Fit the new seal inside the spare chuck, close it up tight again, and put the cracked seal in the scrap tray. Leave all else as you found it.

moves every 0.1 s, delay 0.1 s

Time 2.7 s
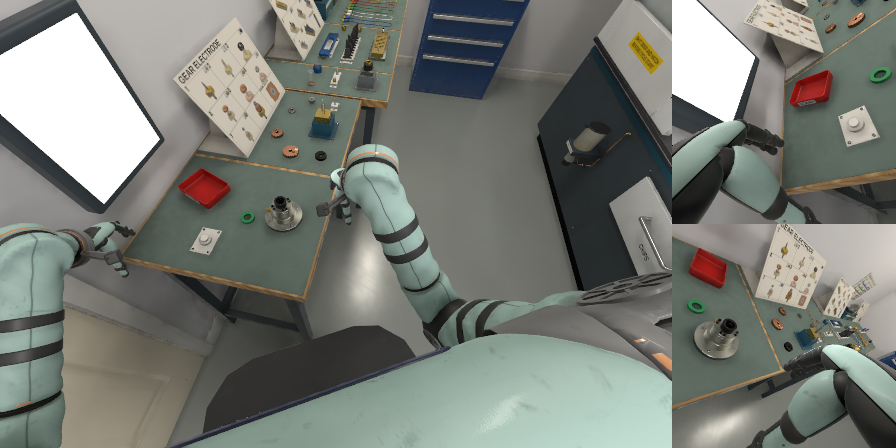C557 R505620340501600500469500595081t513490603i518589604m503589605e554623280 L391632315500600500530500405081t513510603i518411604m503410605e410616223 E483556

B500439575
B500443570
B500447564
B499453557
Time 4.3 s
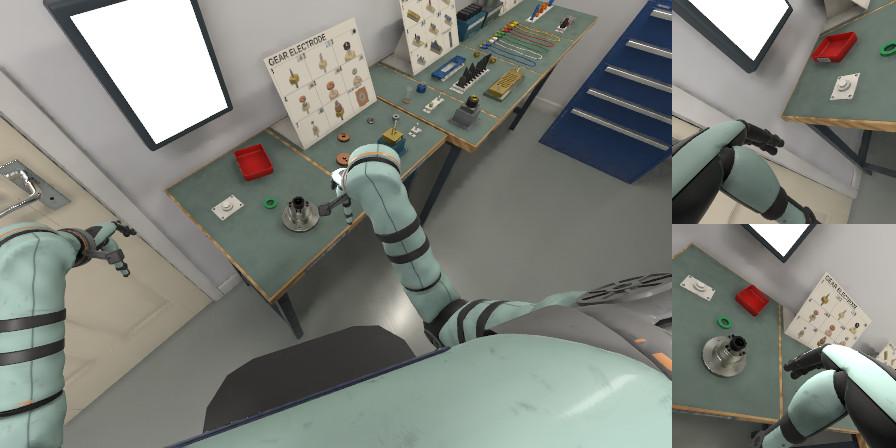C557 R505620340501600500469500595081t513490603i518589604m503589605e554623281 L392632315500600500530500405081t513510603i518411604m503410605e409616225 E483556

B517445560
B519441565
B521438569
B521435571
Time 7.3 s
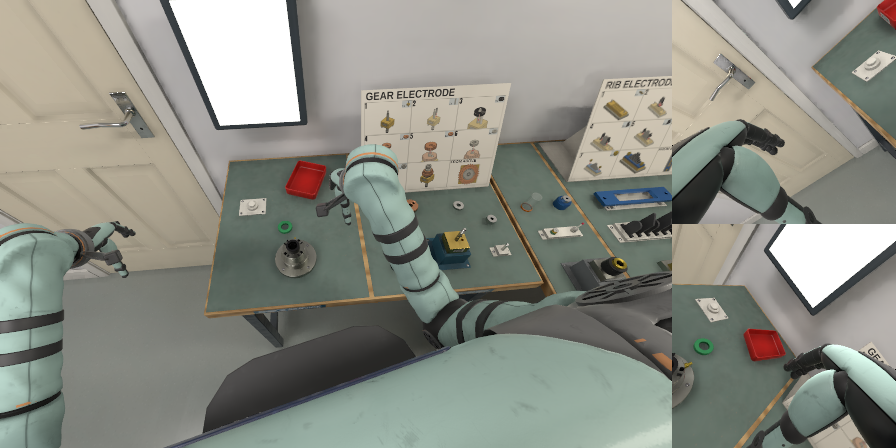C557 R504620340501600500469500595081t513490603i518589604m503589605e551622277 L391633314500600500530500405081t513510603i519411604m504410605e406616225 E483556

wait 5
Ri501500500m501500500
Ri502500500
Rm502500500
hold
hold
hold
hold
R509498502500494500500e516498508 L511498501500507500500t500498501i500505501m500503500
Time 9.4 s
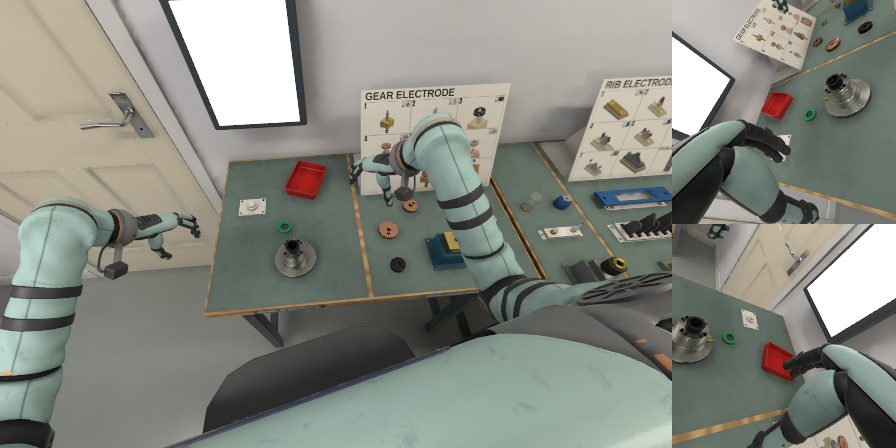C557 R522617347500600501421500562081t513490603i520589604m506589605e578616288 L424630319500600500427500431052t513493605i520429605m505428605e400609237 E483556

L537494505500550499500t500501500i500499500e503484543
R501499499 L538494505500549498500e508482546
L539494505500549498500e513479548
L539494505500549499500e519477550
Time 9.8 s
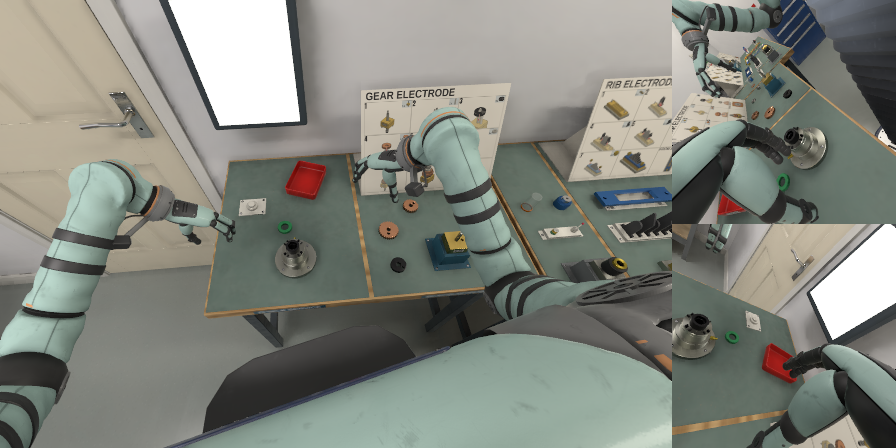C557 R523617348500600501420500561081t513490603i520589604m506589605e578615288 L440629321502600500400502500053t513494605i520428605m505428605e403602256 E483556

L540494505500549499500e526476550
L543494504500549500500e533474548
L545494503500548500500e540472545
L546494504500544500500e544467542
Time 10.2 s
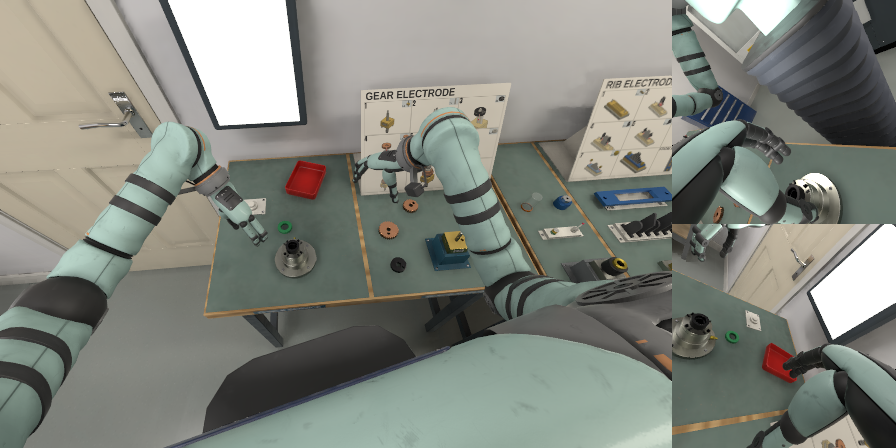C557 R523617347500600501420500561081t513490603i520589604m506589605e578615288 L459627324502600498428503569054t513494605i520428605m505428605e416590277 E483556

L545495505500539500500e545463537
L534495504500528500500e539469527
L522495503500517500500e529479515
L511497501501508500500e516490507
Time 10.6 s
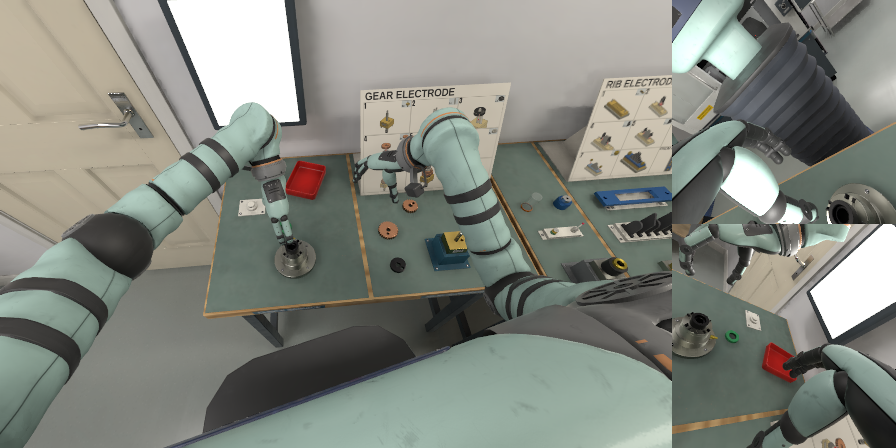C557 R523617347500600501420500561081t513490603i520589604m506589605e578615287 L474625327501600496465504594054t513494605i520428605m505428605e432577289 E483556

L502498499
hold
hold
hold
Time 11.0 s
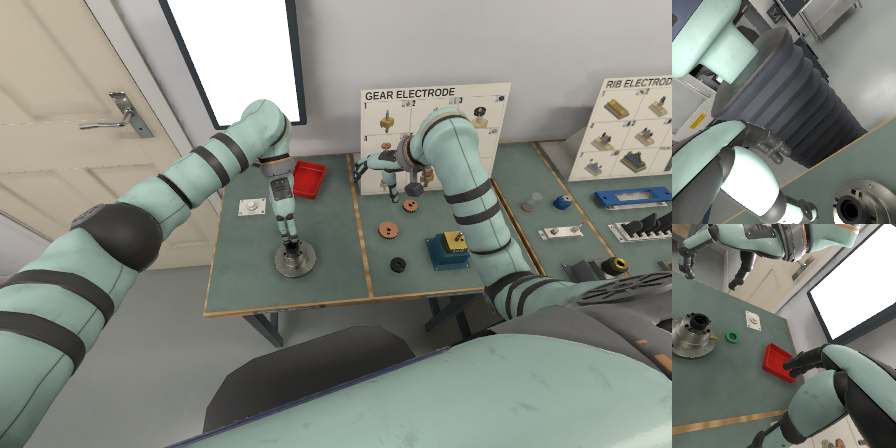C557 R523616347500600501420500561081t513490603i520589604m506589605e578615288 L475625327501600497467503594054t513494605i520428605m505428605e434576290 E483556

hold
R500498498 L500498498
hold
R499498498 L499498498
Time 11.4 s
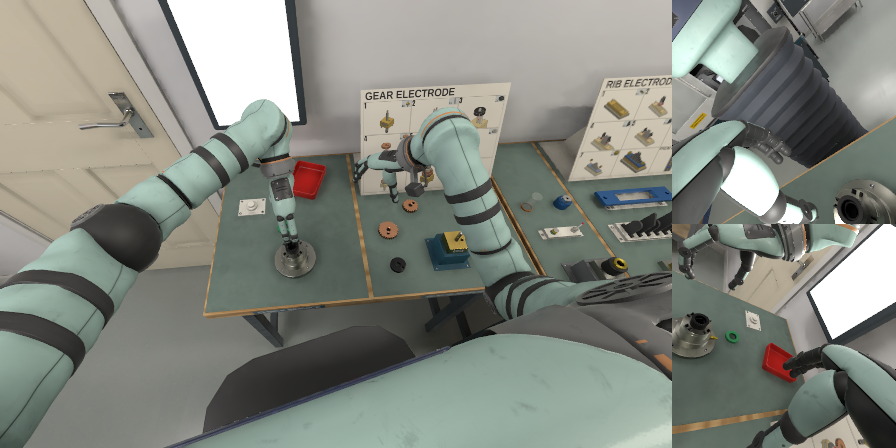C557 R523616347500600501420500561081t513490603i520589604m506589605e578615288 L475625327500600497466503594054t513494605i520428605m505428605e433576290 E483556

R499498498
hold
hold
R499500498e511495505 L499500499
R499506498e532489512 L499506500e499503503
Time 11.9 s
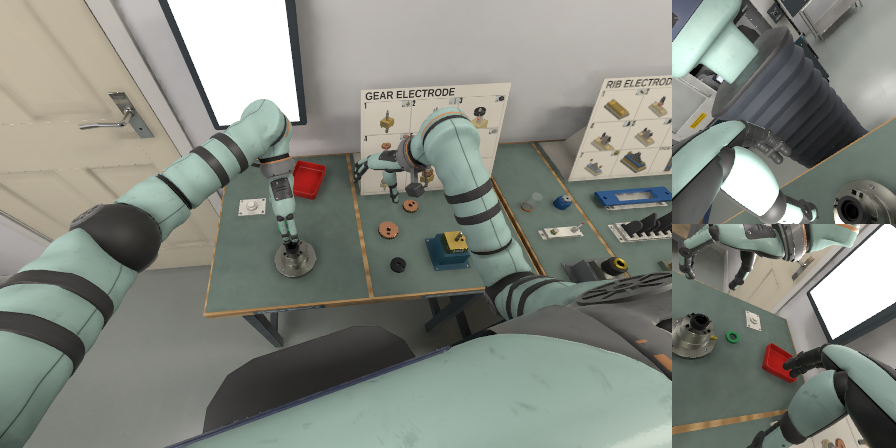C557 R523616347500600501420500561081t513490603i520589604m506589605e580614288 L475625327501600497466503594054t513494605i520428605m505428605e433577290 E483556

R500515499e543487517 L499515500e497510505
R500523499e541488517 L499522499499500499500e497518505
R500526499e535489515 L499525499e497521504
R499521499e526492514 L499522499e496520504
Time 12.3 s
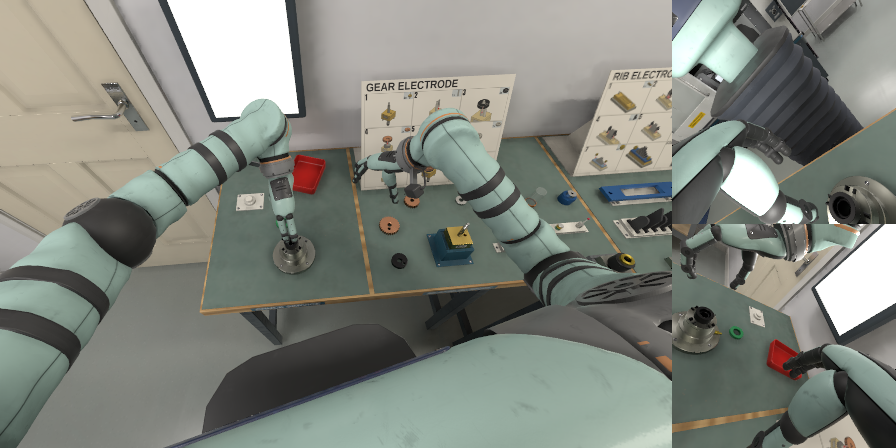C558 R523618345501600501421500561081t513490603i520589604m506589605e598602293 L475626326501600496466504594054t513494605i520428605m505428605e432576290 E483556

R499518498e521493514 L499519499e495520504
R500516498e519490515 L499517498e495519505
R500511499e517487516 L499512498e493516506
Re513482514 L499504499501500500500e495507504
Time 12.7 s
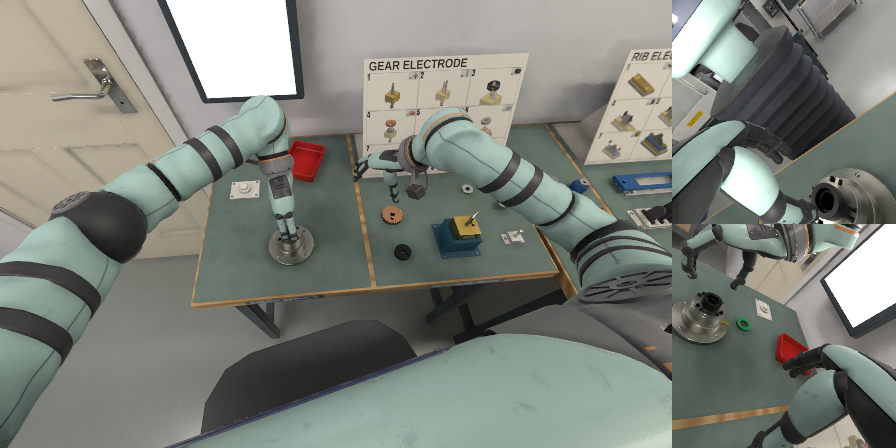C559 R525616342500600501421500561081t513490603i520589604m506589605e608587297 L476625323501600496466504594054t513494605i520428605m505428605e430574289 E483556

L500498499
hold
hold
hold
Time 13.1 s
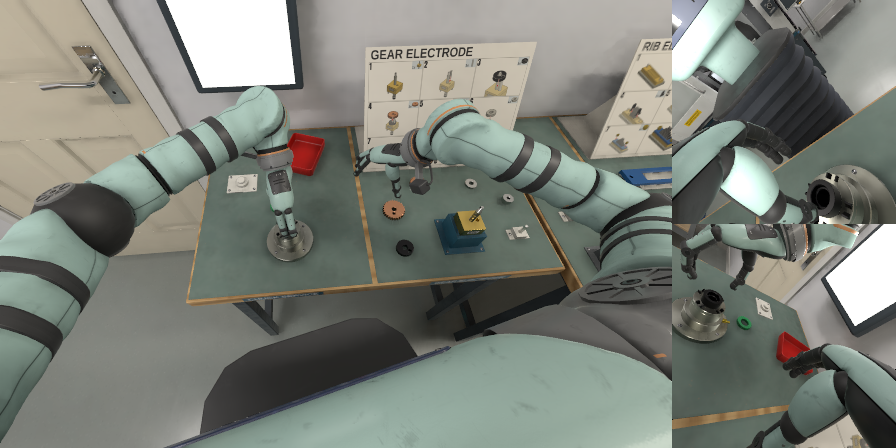C560 R525615341500600501421500561081t513490603i520589604m506589605e610582297 L476623322501600497467503594054t513494605i520428605m505428605e429572288 E483556

L498504502500515500500t500499500i500502500m500502500
L497509506500530500500t500496500i500504500m500504500
L498511507500536501500e539491506
R500499498 L498510504500539501500t500495500e535490505
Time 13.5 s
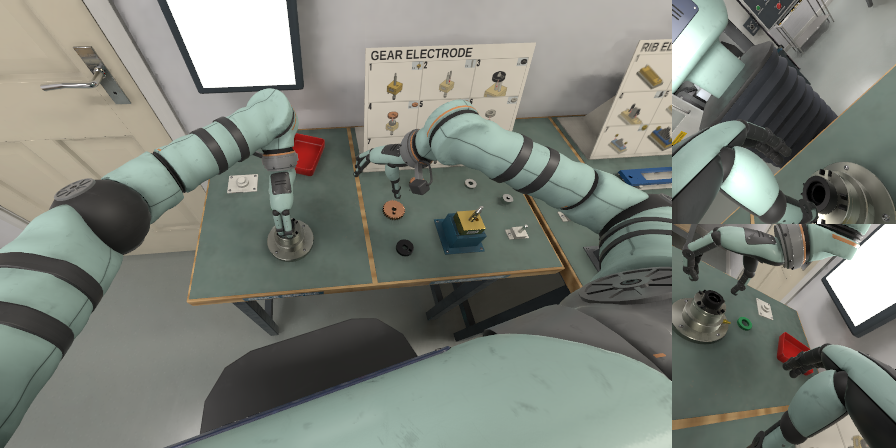C560 R525615342500600501421500561081t513490603i520589604m506589605e610582297 L476626324501600496495504600049t513492605i520431605m505430605e441570291 E483556

L498510502501540500500t501481497i500509499m500509498e527493502
L498511500501537500500t500497500i500502500m500502500e520498499
L498510498500523501500t500503500i500498500m500498500e513501498
L499508498500508501500e508503498
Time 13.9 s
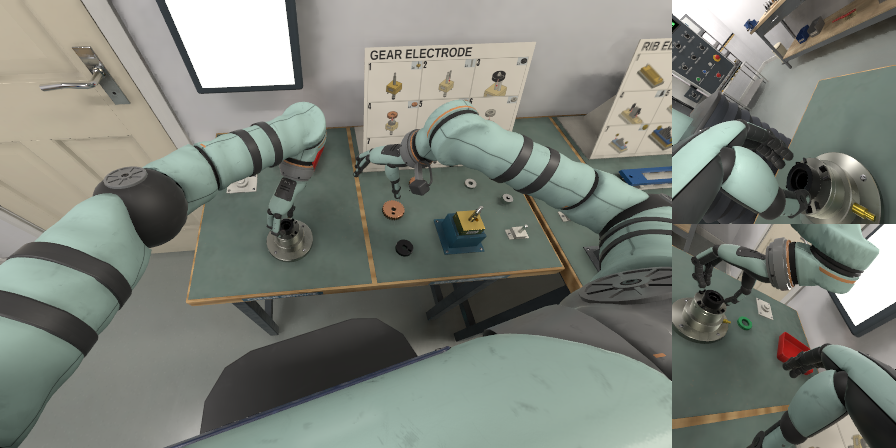C560 R525615341500600501421499561081t513490603i520589604m506589605e609582297 L475631326498600496548504588034t513482604i520436605m505436605e448568291 E483556

L499504499501502500500t500506500e504502499
Lt500502500
hold
hold
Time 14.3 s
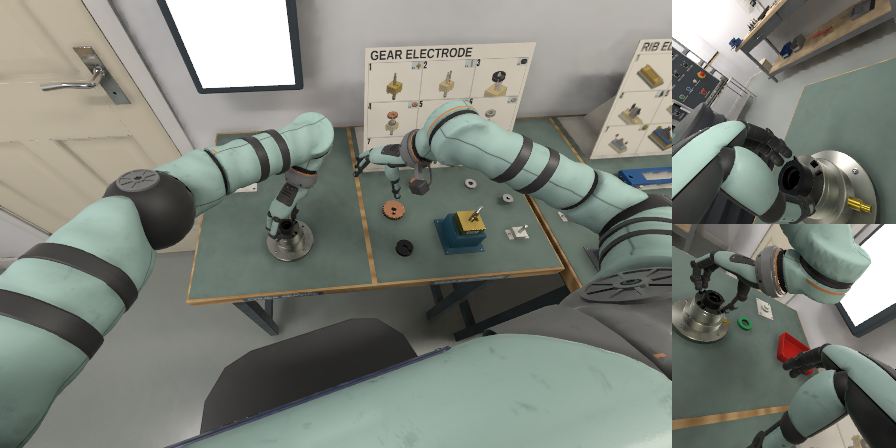C560 R525615341500600501421500561081t513490603i520589604m506589605e609582297 L475633326498600497551504586046t513490604i520432605m506432605e449569291 E483556

hold
hold
L499499498
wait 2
L498498499500499500500t500497500i500503500m500502500
L498498500t500495500i500505500m500505500
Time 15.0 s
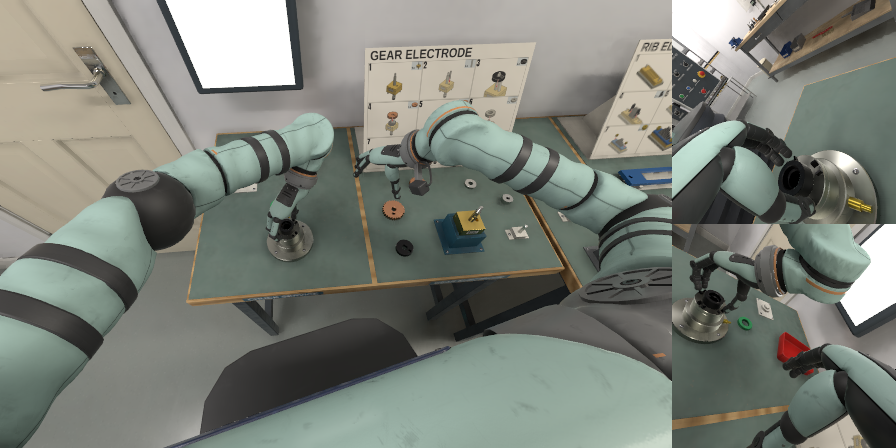C560 R525615341500600501421500561081t513490603i520589604m506589605e609582297 L475633326498600497551504586045t513489605i520432605m506432605e449568291 E483556

L499498500500499500500t500495500
L500498499500498500500t500495500i500505500m500505500e504495501
Lt500499500i500505500m500504500
L499498499500499500500t500501500i500505500m500504500
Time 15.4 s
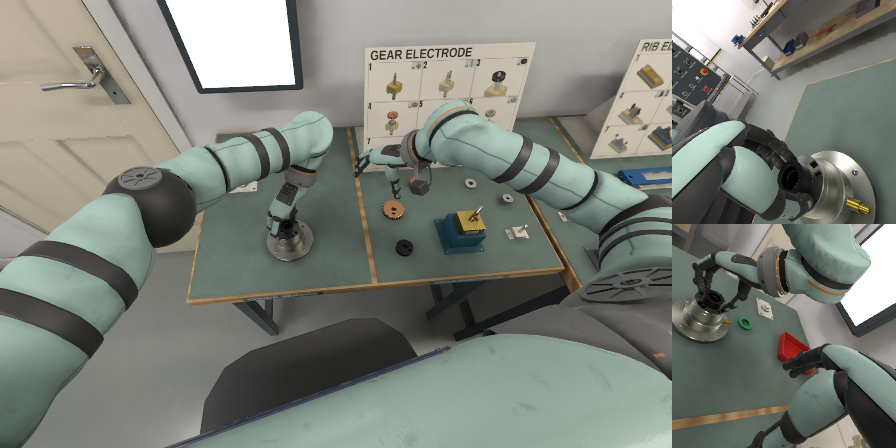C560 R525615341500600500421500561081t513490603i520589604m506589605e609582297 L475633326498600497549504587035t513486605i520438605m505437605e450567291 E483556

L499499498500498500500i500505500m500499500
L499499498500496500500t500495500i500502500m500502500
L499499499500491500500t501484497i499506498m500506498
L499499499501485500500t502472492i499511496m499512496
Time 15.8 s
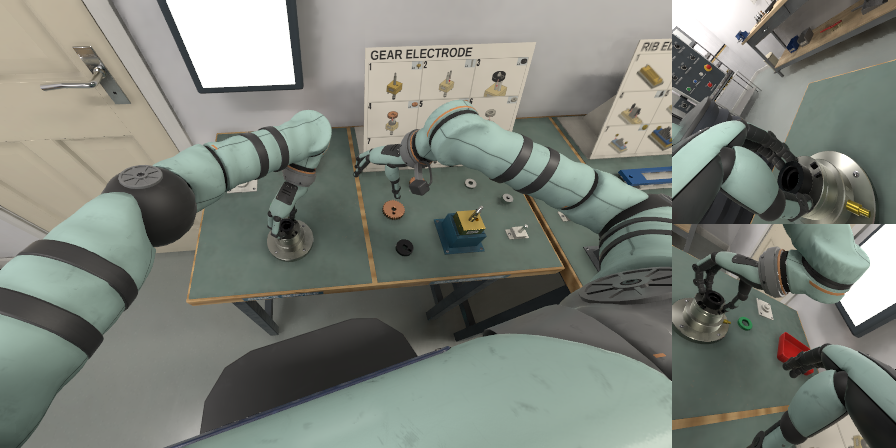C560 R525615341500600501421500561081t513490603i520589604m506589605e609582297 L475633326498600496542504591034t512486605i520440605m506438605e450567291 E483556

L499499499501480500500t505466488i498516495m499515494
L499499498500478500500m499515494
L500498498500477500500t509466488i497517495m499518494
L500498498500479500500t504470489m500516495
